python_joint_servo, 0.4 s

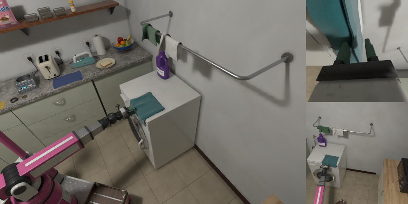R joints -59 87 63 75 -80 -14 -8, 420 708 865, 70 71 -9, 7 6 100, 41. Camera 915 -167 1860, -24 69 -68, 96 25 -9
arm.servo_j([-1.023, 1.517, 0.063, 0.075, -1.402, -0.236, -0.146])
arm.gripper.move(0.041)

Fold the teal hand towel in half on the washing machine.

arm.servo_j([-1.016, 1.518, 0.072, 0.084, -1.390, -0.230, -0.160])
arm.gripper.move(0.028)
